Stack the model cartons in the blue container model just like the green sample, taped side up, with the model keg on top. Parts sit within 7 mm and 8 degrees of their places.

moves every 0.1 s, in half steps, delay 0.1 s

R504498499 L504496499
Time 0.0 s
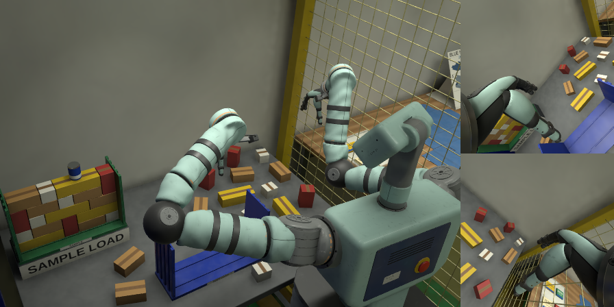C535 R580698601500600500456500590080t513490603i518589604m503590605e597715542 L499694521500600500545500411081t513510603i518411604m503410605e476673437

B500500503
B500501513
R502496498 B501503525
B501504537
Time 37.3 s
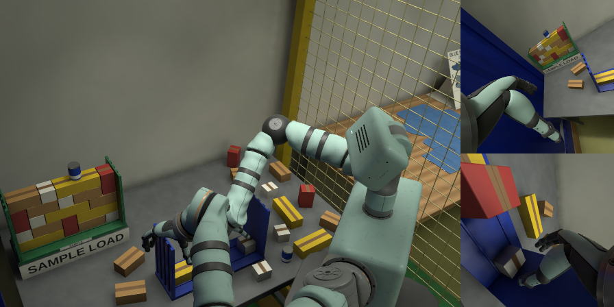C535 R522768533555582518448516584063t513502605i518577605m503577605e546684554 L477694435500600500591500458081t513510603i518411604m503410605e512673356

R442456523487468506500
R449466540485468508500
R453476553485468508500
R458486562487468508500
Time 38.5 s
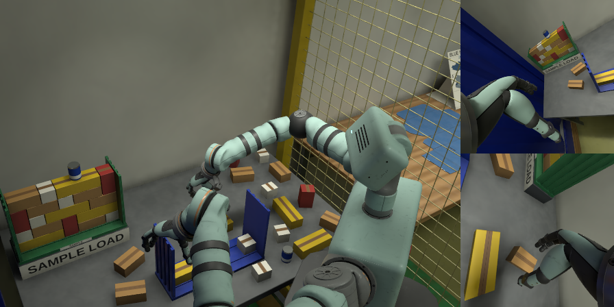C535 R492762566528594519405524520063t513502605i518577605m503577605e569695578 L477694436500600500591500458081t513510603i518411604m503410605e512673356

R495556546493482507500
R497552532495488505500
R499544518
R503526507
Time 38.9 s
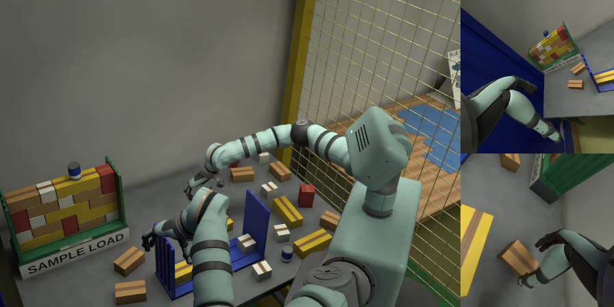C535 R489774577521596515402521504063t513502605i518577605m503577605e572704579 L477694436500600500591500458081t513510603i518411604m503410605e512673356

R504508501
hold
hold
R502498498
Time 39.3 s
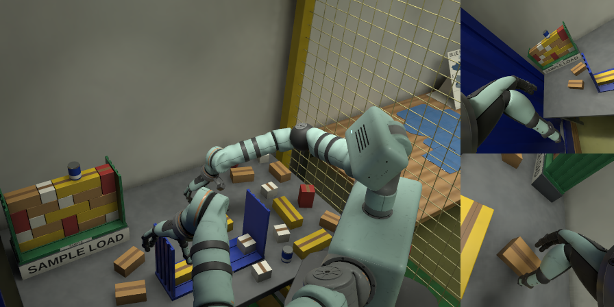C535 R489777578521597515402520503063t513502605i518577605m503577605e572706579 L477694436500600500591500458081t513510603i518411604m503410605e512673356

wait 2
R500498498
hold
R502498498
hold
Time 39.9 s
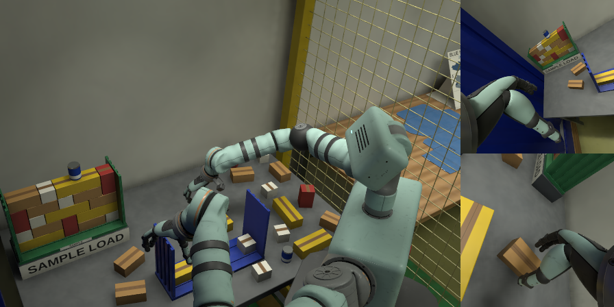C535 R489778577521597515402520503063t513502605i518577605m503577605e572706578 L477694436500600500591500458081t513510603i518411604m503410605e512673356

hold
R502512500
R502530500t500502500i500498500m500497500
R504536499t500508500i500492500m500492500
R502532498t500511500i500489500m500488500
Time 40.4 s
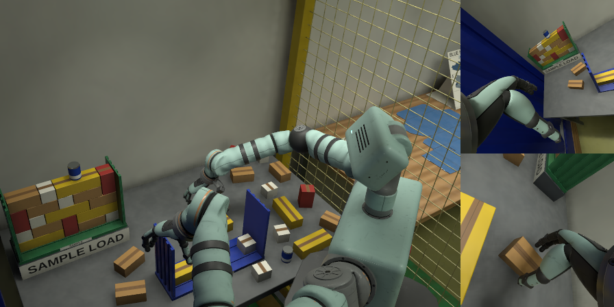C535 R489781577521597515402521503062t513502605i518577605m503577605e572709577 L477694436500600500591500458081t513510603i518411604m503410605e512673356

R502522500t500511500i500489500m500488500
R502512500t500506500i500488500m500488500
R504506499t500504500i500498500m501500500
Rt501512499i500496499m501499499
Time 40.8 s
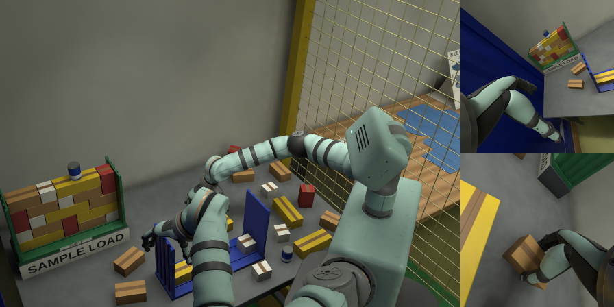C535 R489786577521597515402520503047t513507605i518567606m503567606e571712576 L477694436500600500591500458081t513510603i518411604m503410605e512673356

Rt501520498i500494499m501499499
Rt501518498m500497499
R502496500t501519498i499490499m500494499
R503472496
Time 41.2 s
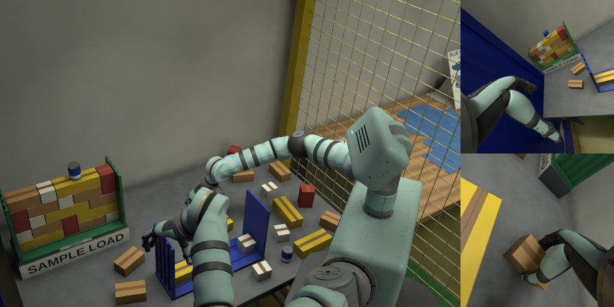C535 R489787577520597515402520503046t513509605i518568605m504568605e571712576 L477694436500600500591500458081t513510603i518411604m503410605e512673356

R505442493500504500500
R511418483498512498500i500489499m500493499
R517406472498522498500
R520410463498530498500
